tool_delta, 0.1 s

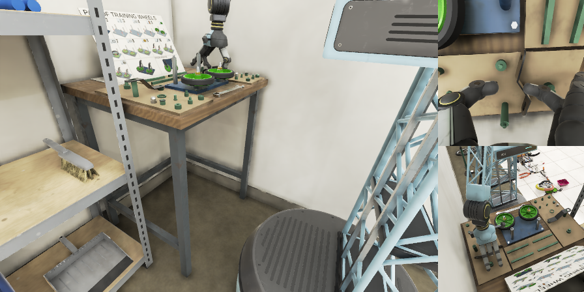R -18 177 1125, -4 100 3, -80 -5 59, 46, tips 0 -36 158, 30 123 158, 0 33 160, -30 124 157. Base. Camera 1012, 2 49 87, 100 -3 0

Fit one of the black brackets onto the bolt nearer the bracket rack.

R515508491500500502497t500501500i500502498m500496500r500499501
